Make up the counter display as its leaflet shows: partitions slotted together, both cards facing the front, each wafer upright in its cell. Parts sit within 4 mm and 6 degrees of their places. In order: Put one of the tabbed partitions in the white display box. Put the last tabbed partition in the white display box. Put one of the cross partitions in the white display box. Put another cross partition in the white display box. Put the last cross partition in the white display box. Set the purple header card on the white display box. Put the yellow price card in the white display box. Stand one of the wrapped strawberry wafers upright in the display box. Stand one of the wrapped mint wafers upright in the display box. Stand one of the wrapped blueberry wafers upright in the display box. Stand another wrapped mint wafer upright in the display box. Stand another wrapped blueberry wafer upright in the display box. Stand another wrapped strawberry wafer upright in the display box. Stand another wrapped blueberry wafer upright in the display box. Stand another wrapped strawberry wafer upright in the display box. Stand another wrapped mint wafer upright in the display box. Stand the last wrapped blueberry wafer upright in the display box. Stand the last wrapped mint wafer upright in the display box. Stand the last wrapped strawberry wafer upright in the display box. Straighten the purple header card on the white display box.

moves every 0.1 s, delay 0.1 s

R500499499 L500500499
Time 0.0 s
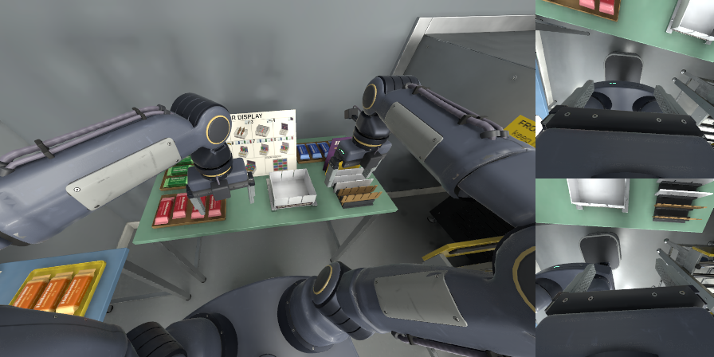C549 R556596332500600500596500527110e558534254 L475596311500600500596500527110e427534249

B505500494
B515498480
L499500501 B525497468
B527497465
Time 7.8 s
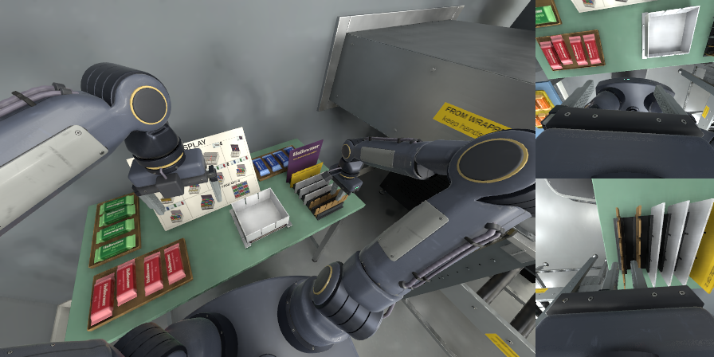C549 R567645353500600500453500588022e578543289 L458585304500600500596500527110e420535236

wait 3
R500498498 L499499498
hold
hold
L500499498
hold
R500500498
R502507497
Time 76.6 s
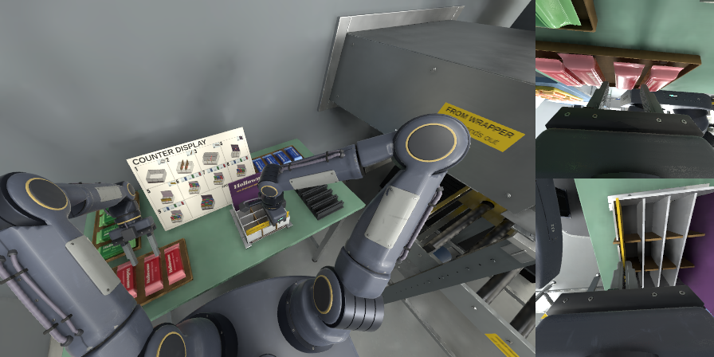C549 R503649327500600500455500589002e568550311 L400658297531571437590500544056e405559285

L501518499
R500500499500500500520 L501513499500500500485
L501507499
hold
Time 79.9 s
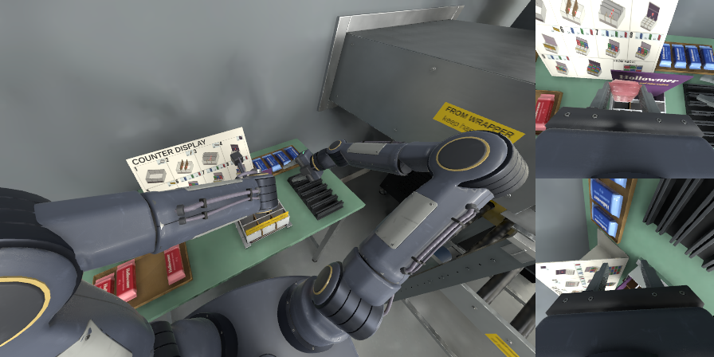C549 R522639379435571528554569452057e584553302 L477617342467571562589502545049e449534258

R508506526482530510500
R508507527482530510500
R508507528482530510500
R509509530483531510500
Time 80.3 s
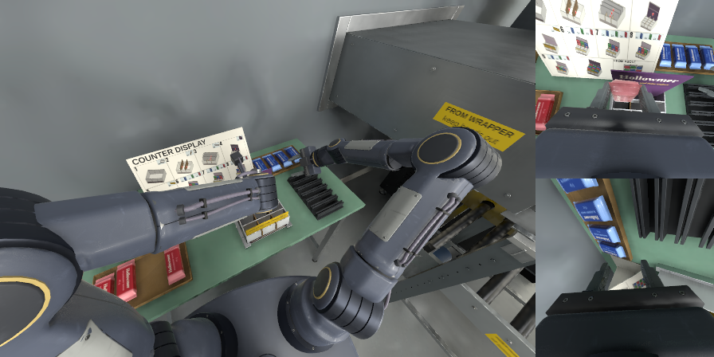C549 R526643392439570537513555417057e582555308 L477617342467571562589502545049e449534258

R509508531484530509500
R510508532485531509500
R511509534486532510500
R512509535488533511500
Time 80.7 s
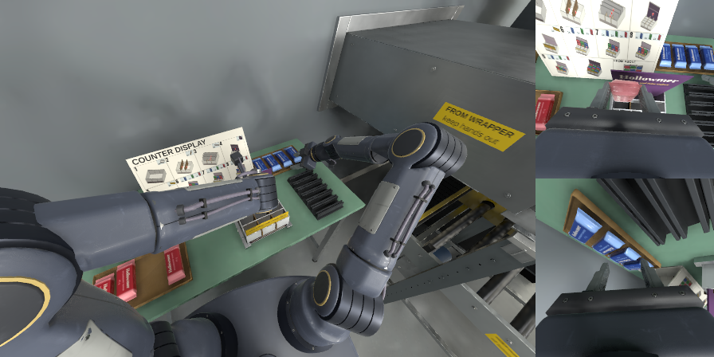C549 R531647406448572546465531412057e575558316 L477617342467571562589502545049e449534258

R513509536490533511500
R513509536492531511500
R512508535494529510500
R509505526496522508500
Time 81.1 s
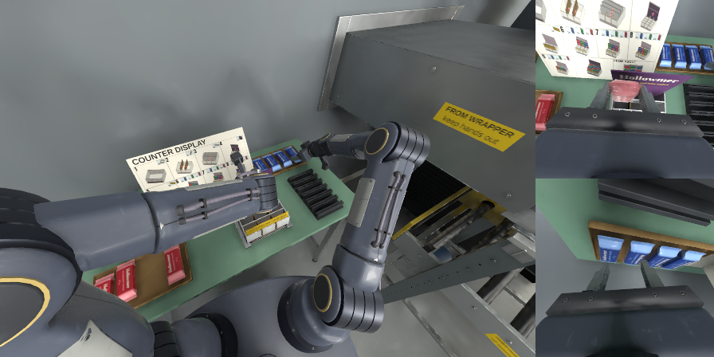C549 R536651421459572556428511432057e568562325 L477617342467571562589502545049e449534258

R506503518498515506500
R505501511499510504500
R503500506500506502500
R501499502
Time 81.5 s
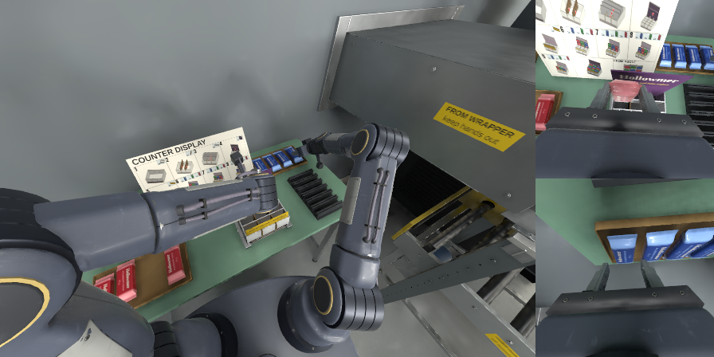C549 R540653430467571562411500453057e562566330 L477617342467571562589502545049e449534257

hold
R499499499500500500500
hold
hold
hold
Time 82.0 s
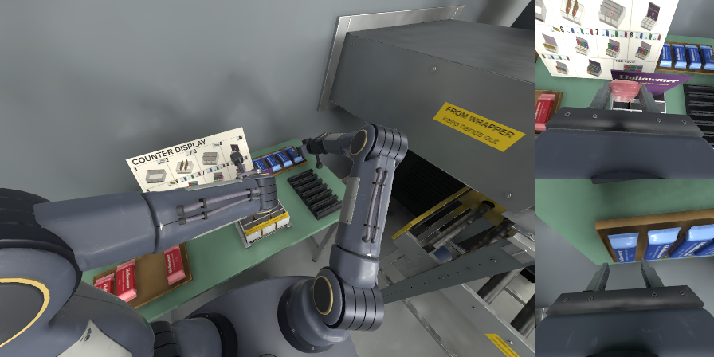C549 R540653431468571563411500455057e562566330 L477617342467571562589502545049e449534258

hold
hold
R499498498
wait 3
L496506504
L493514508
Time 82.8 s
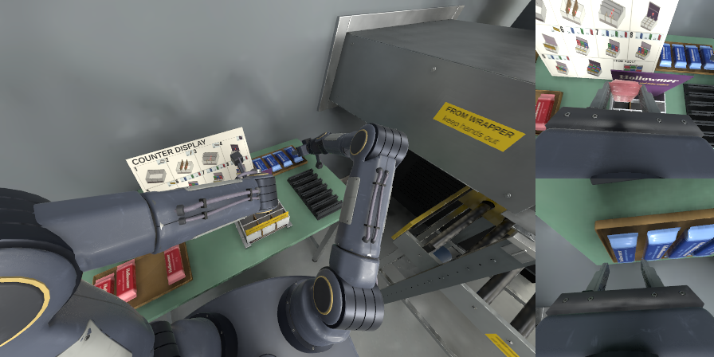C549 R540653431468571563411500454057e562566330 L477617342467571562589502545049e449534258

L492518509
L493518508
L495518504
L498517500
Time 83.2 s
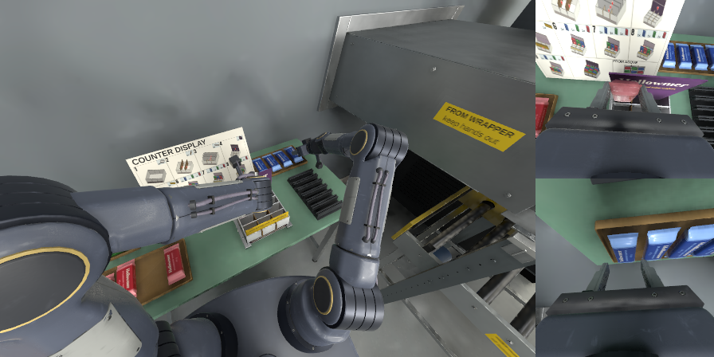C549 R540653431468571563411500454057e562566330 L474624346467571562589502545049e452535262

L499518499
L499519499
L499518498500499499500
L500517498501498499500
